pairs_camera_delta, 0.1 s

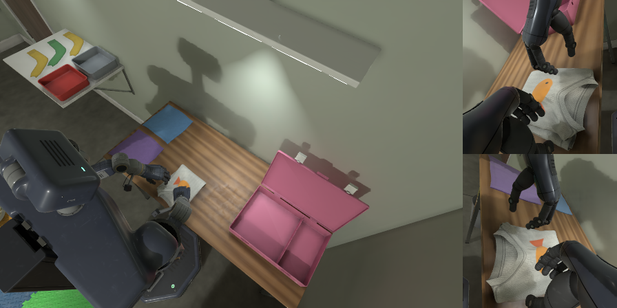R -245 225 1104, -5 47 88, -23 -87 45, 40, tips 15 19 125, 21 75 126, 4 74 125, -12 75 122, -28 76 109. L -360 143 1143, -3 48 88, -100 6 -7, 40, tips 15 -20 124, 21 -74 126, 4 -74 126, -12 -75 121, -28 -77 109. Base. Camera 1161, 6 -49 -87

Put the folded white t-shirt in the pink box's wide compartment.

R: position x=-2 y=+9 z=+20 rotation rx=+0.2 ry=-1.5 rz=-1.8 thumb thumb_x=+0 thumb_y=+0 thumb_z=+0 index index_x=+0 index_y=+0 index_z=+0 middle middle_x=+0 middle_y=+0 middle_z=+0 ring ring_x=+0 ring_y=+0 ring_z=+0 little little_x=+0 little_y=+0 little_z=+0 | L: position x=-1 y=+10 z=+20 rotation rx=-0.6 ry=+1.0 rz=+2.0 grip=+1 thumb thumb_x=+0 thumb_y=+0 thumb_z=+0 index index_x=+0 index_y=+0 index_z=+0 middle middle_x=+0 middle_y=+0 middle_z=+0 ring ring_x=+0 ring_y=+0 ring_z=+0 little little_x=+0 little_y=+0 little_z=+0 | base forward=+0 left=+0 turn_left=+0.0
